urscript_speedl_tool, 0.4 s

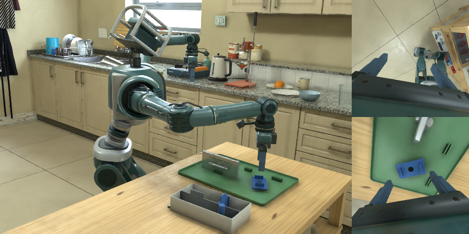R 321 503 1262, 0 100 0, 18 0 98, 94. L 94 329 2051, 0 100 0, 6 0 -100, 110. Base. Camera 599, 1 26 97, 100 -3 0

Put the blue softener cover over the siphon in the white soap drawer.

speedl(in_tool([0.000, 0.001, 0.053, 0.00, 0.00, 0.00]), a=5) # right
rq_move(51) # right
speedl(in_tool([0.000, 0.000, 0.000, 0.00, 0.00, 0.00]), a=5) # left
rq_move(0) # left
set_base([0.000, 0.000, 0.000])
